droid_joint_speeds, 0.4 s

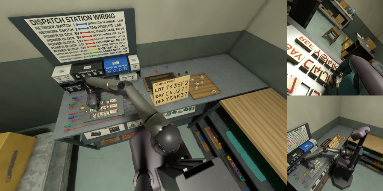R joints -19 90 63 30 -28 103 -130, 484 379 45, -14 9 -99, -98 8 15, 13, tips 15 26 124, 15 63 125, 7 45 63, -10 43 56, -22 42 51. Torso joints 758. Base. Camera 11 133 772, 53 -18 -83, -32 -95 0

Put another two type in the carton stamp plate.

[-0.19, -0.05, -0.18, -0.03, -0.15, -0.03, 0.23, 1.00, 0.000, 0.000, 0.000, 0.000, 0.000, 0.000, 0.000, 0.000, 0.000, 0.000, 0.000, 0.000, 0.000, 0.000, 0.000, 0.000, 0.000, 0.000, 0.000]
